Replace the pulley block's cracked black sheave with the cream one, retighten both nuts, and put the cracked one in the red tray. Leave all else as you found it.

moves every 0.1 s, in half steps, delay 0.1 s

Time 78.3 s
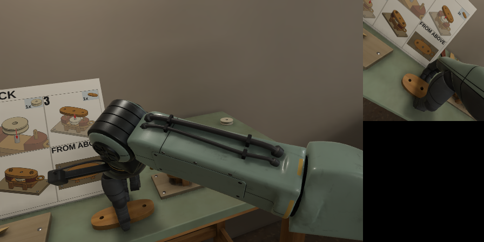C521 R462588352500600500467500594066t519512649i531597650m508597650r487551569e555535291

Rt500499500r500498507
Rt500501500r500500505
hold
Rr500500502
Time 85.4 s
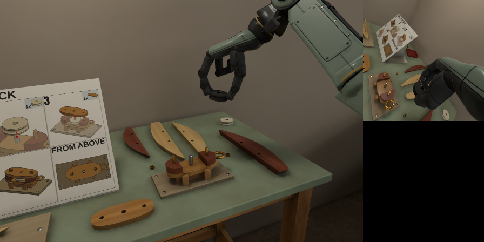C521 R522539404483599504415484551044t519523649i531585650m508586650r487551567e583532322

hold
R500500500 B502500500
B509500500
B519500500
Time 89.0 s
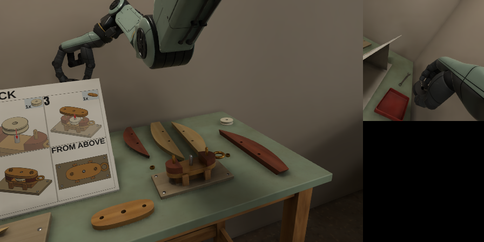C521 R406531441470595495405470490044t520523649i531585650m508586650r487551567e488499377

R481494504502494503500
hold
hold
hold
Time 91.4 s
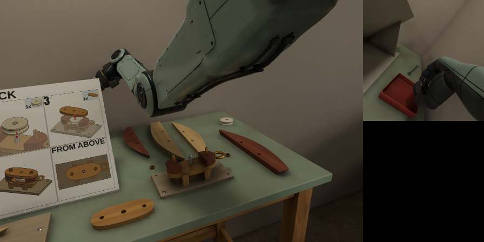C521 R402568442469595495406468486044t519523648i531585650m508586650r487551567e487532378

hold
R500498500
hold
hold
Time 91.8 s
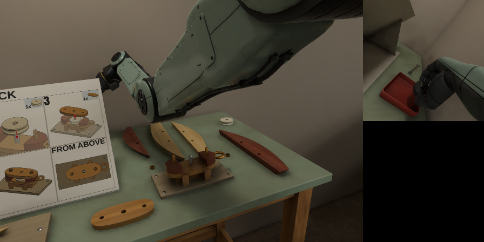C521 R402569442469595495406468486044t519523648i531585650m508586650r487551567e487535378

R483512482501504497500
R467526466502506495500
R468538468501506493500
R480540481502506495500
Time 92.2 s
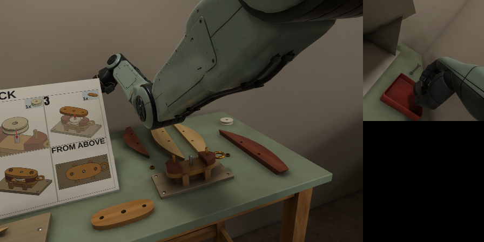C521 R399572438470595496405470488044t519523648i531585650m508586650r487551567e485538375

R493540492
R502536499
R502532499
R499530498
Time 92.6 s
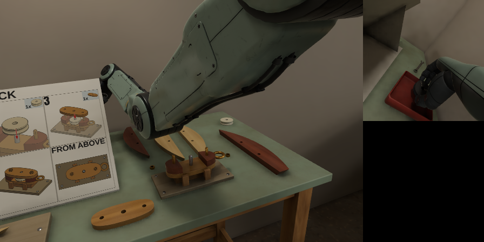C521 R397581436473596497404472490044t519523648i531585650m508586650r487551567e484542372

R500518500
hold
hold
hold
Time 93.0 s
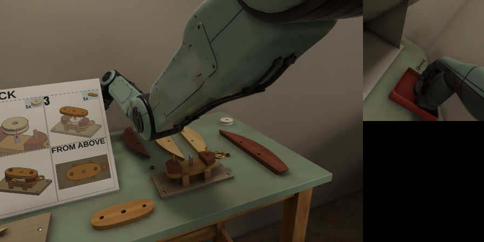C521 R397585436473596497404472490044t519523648i531585650m508586650r487551567e484542372

Rt501512498i499493498m500494499
Rt500504500i500498500m500498500
Rt500499500i500501500m500501500
hold
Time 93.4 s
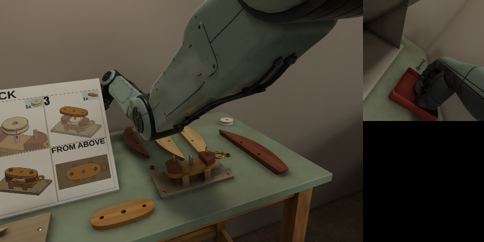C521 R397585436473596498404472490045t519523649i531585650m508587650r487551567e484542372

Rt500499500i500501500
Ri500501500m500501500
R500500500t500497500i500503500m500503500
Rt500494500i500507500m500507500r500499503
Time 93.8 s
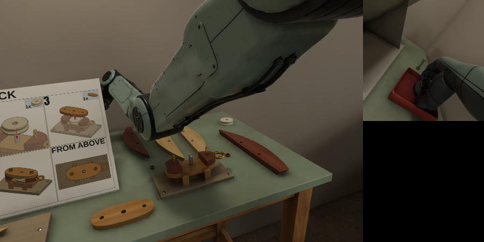C521 R397585436473596498404473490048t519521649i531587650m508588650r487551567e484542372

Rt501493500m500505500r500497507
Rr500497508
Rt501495500r500499507
Rr500500505
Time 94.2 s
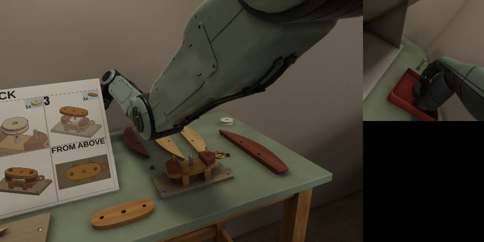C521 R397585436473596498404473490058t519517649i531594650m508594650r487548574e484542372

Rr500500504
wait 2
R500500500
R500498500i500502499m501501499
R500480500
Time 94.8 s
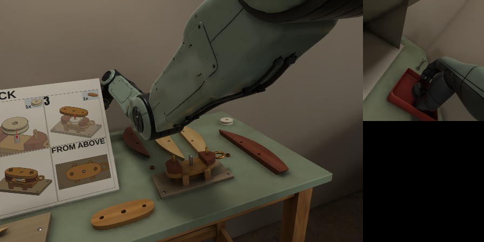C521 R397584436473596498404473490058t520516649i531593650m508594650r487548580e484542372

R500462500
R500452500t500502500i500500501
R504452500t500504500i500499501m499499501
R524456510t500504500
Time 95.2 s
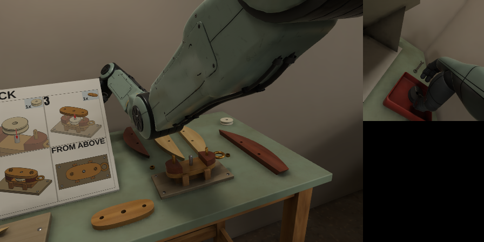C521 R397578436473596498404472490063t520513649i531595650m509595649r487548580e484541372

R550464520t500503500
R580476531
R601486537
R609486539
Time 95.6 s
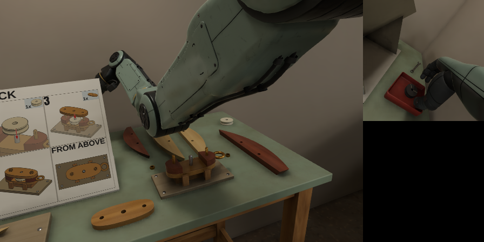C521 R407570440473596498404472490058t520518649i531594650m508594650r487548580e489542374

R609482539497502499500
R607476538496512498500
R605468535497522495500
R602460530496528493500
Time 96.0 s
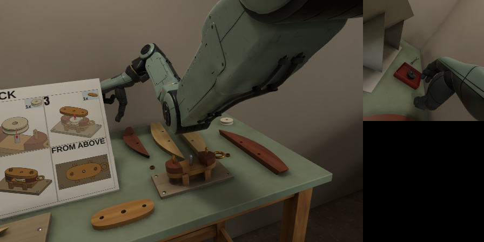C521 R434565450473596499404473497057t520518649i531594650m508594650r487548580e504544378

R597454530494534494500
R596452531493538492500
R596450528495540491500
R598454527495540491500
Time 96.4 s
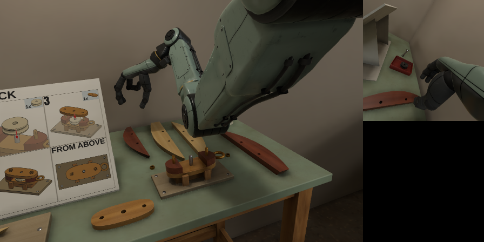C521 R454556456477597501405477520057t520518649i531594650m508594650r487548580e511546379

R598462527493540492500
R601474528493542492500
R606484529495542491500
R608496528495542491500
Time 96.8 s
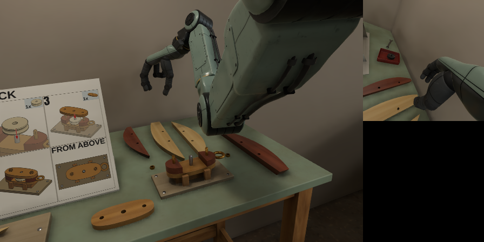C521 R476548462483598503415483550057t520518649i531594650m508594650r487548580e520546380

R605506528495542491500
R605516528495540491500
R607524527495540491500
R607532527496540493500
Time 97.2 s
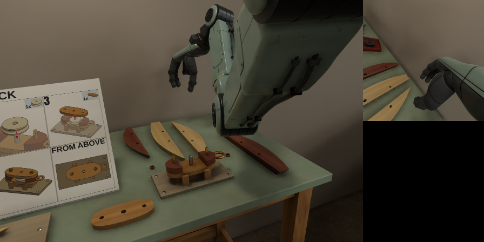C521 R500549468489599504434490575057t520518649i531594650m508594650r487548580e529547379

R604538526496538493500
R602546525495536491500
R597556525495532491500
R586566522498530492500
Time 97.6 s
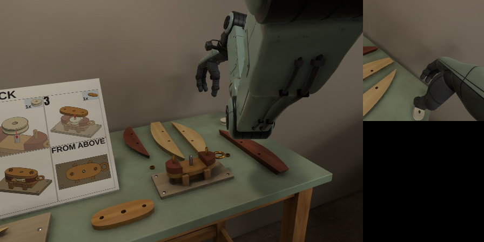C521 R524557474495600502458496591057t520518649i531594650m508594650r487548580e536549377

R572572517499526494500
R545566511500520496500
R519552505500512496500
R505530502
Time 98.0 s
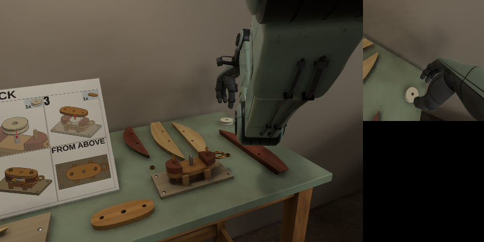C521 R540571478499600500477500597057t520518649i531594650m508594650r487548580e540552374

R500510500
hold
hold
R494520497t500499500i500502500m500502500
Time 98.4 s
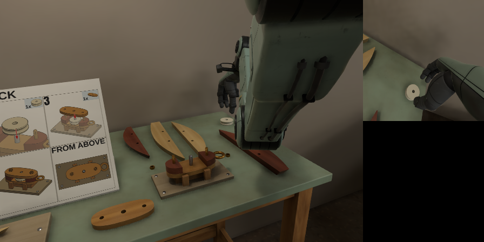C521 R541575478500600500479500598057t520518649i531594650m508594650r487548580e539553373

R488540495t500495500i500505500m500506500
R491546496500502500500t500492500i500508500m500509500
R497538499
R499532498
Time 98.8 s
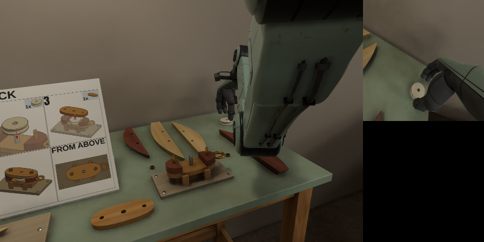C521 R539583478500600500480500598070t520512649i531600650m508601650r487548580e538556370

R499526498
R500516500
hold
hold
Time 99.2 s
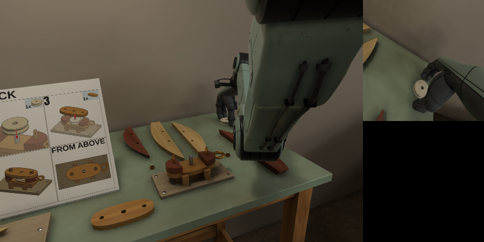C521 R539588478500600500480500598074t520510649i531602650m508603650r487548580e538558369

R499498498
Rt500503500i500499500m500498500
Rt500506500i500496500m500495500
R500500500t500506500
Rt500505500i500496500m500495500
Rt500504500i500495500m500495500
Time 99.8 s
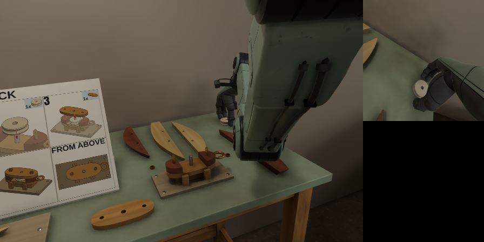C521 R539587477500600500480500598065t520515649i531599650m508599650r487548580e538558369

Ri500495500m500494500
Rt499503500i500495500m500494500
Rt499503500i500495500m500494500
Rt500504500i500494500m500494500
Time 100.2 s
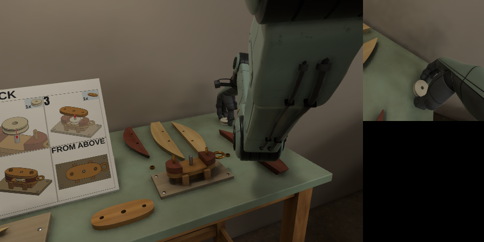C521 R539587477500600500480500598055t520519649i531594650m508592650r487548580e538558369

Rt500504500i500494500m500494500
Rt500504500i500494500m501494500
Rt500499500i500494500m501500500
Ri500494500m500500499
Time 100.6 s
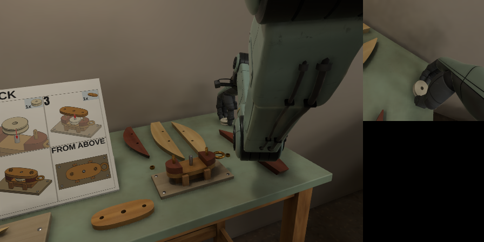C521 R539587477500600500480500598046t519521649i531586650m508586651r487548580e538558369

Rt500505499i500498499m500496498
R500498500t501513498i499497499m500493498r500501497
R500494500t502519497i499495498m500491498r500500496
R500490500i499493498
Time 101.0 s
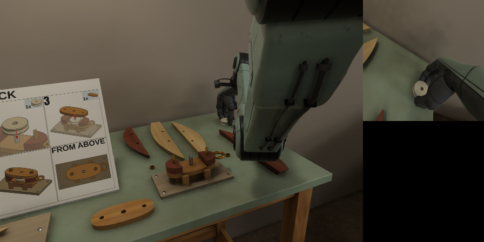C521 R539587477500600500480500598045t519521649i531584650m508586650r487548579e538558369

R500482500r500500497
R500474500r500500497
R500468500r500500497
R500468500i499493499r500501497
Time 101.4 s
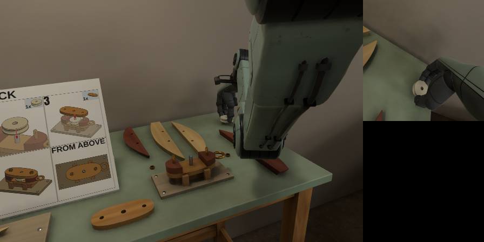C521 R539584478500600500480500598044t520522649i531584650m508585650r487549574e538557370

R500480500r500501497
hold
Rt500517497m499491497r500501497
hold
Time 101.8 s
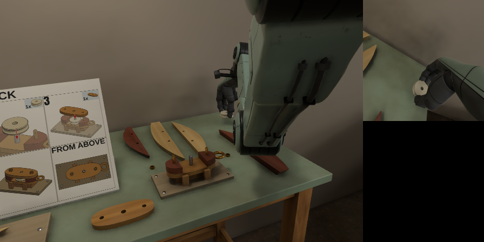C521 R539579478500600500480500598044t520522649i531584650m508585650r487550570e538556371

R500498500
R500492500r500501498
R499482498e500482500
R499468498e500466500
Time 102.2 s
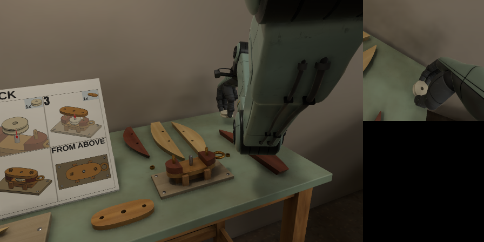C521 R539578478500600500480500598044t519522649i531584650m508585650r487551568e538556371

R500458500e500458500
R500450500e502456503
R500448500e500456504
R500454500e501458502
